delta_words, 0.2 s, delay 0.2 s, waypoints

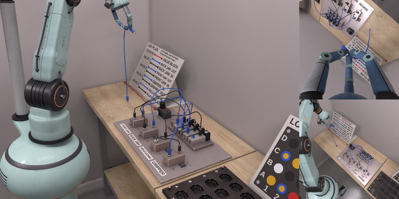R -106 298 1414, 36 91 -18, -46 34 82, 7, tips 0 -14 148, 9 5 148, -9 5 147. Camera 755, -1 44 90, 100 2 0

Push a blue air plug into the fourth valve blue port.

R right 3 up 43 near 16 tipnear 1 tipright 3 close 2t500497496i498500498m502499499
